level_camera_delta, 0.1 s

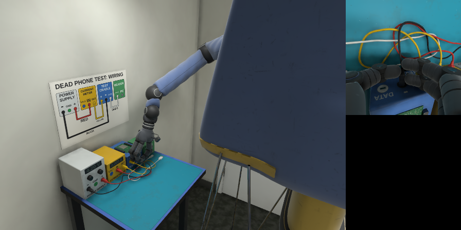R -165 617 952, -24 94 -25, -53 -34 -78, 3, tips 0 -16 159, 15 6 160, -15 13 161. Camera 660, 0 35 94, 100 -1 0

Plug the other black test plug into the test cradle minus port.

R501500499500500500497t500502499i500501500m500497498
